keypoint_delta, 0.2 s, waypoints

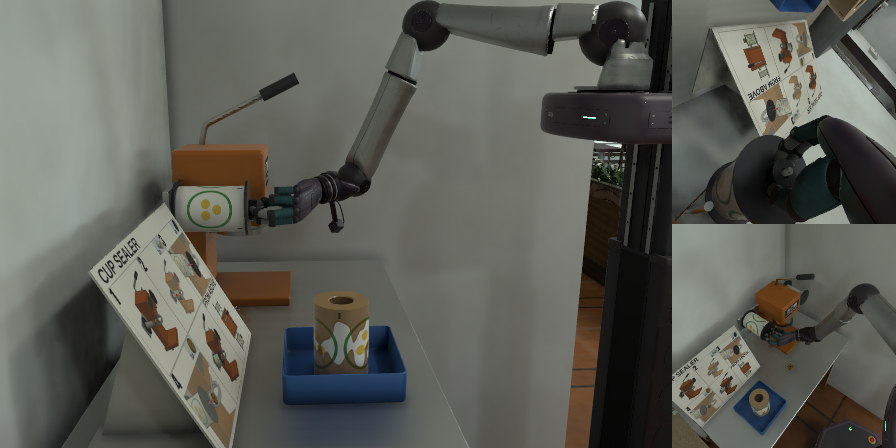R -159 243 1200, -100 -1 -7, 7 24 -97, 25, tips 15 29 124, 24 67 125, 6 70 125, -10 43 56, -22 42 51. Base. Camera 476, 0 22 97, 100 0 0

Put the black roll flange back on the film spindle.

R497500501500503485498496515t502526490i498487496m500485494r500500500l500500500 B500500500
